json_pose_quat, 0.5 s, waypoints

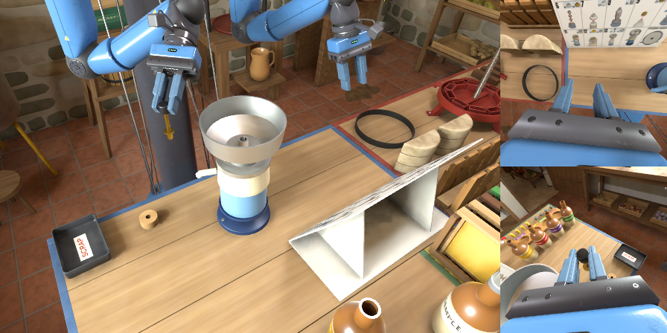R 399 -150 380, 62 -56 -55, -67 -74 0, 21. L 434 345 301, 32 12 -94, -13 -98 -17, 39. Base. Camera 987 -316 776, -61 38 -69, 52 85 1
{"right": {"position": [0.399, -0.150, 0.380], "rotation": [0.172, 0.821, -0.319, 0.442], "gripper": 0.021}, "left": {"position": [0.434, 0.345, 0.301], "rotation": [0.074, -0.982, 0.077, -0.159], "gripper": 0.039}, "base": [0.000, 0.000, 0.000]}

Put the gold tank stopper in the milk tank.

{"right": {"position": [0.426, -0.071, 0.420], "rotation": [0.041, 0.874, -0.073, 0.478], "gripper": 0.001}, "left": {"position": [0.434, 0.344, 0.302]}}
